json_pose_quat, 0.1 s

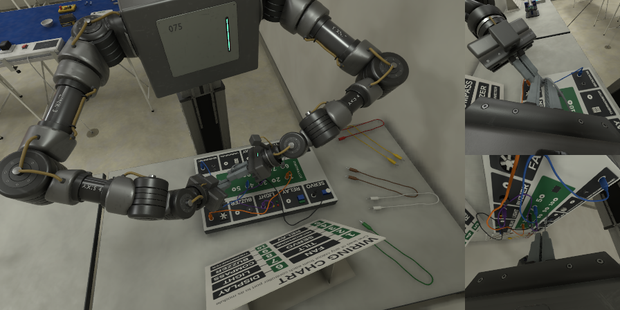R 423 -63 167, -36 68 -64, -88 -47 0, 2. L 414 -38 191, -18 -85 -50, -87 37 -33, 11. Base. Camera 774 -129 831, -55 15 -82, 36 93 -6
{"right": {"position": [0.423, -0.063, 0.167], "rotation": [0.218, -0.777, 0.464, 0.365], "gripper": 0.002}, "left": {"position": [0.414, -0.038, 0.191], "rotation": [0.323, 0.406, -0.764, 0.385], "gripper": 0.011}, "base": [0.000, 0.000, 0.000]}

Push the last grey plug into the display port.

{"right": {"gripper": 0.000}, "left": {"position": [0.413, -0.038, 0.191], "rotation": [0.322, 0.405, -0.764, 0.385], "gripper": 0.000}}
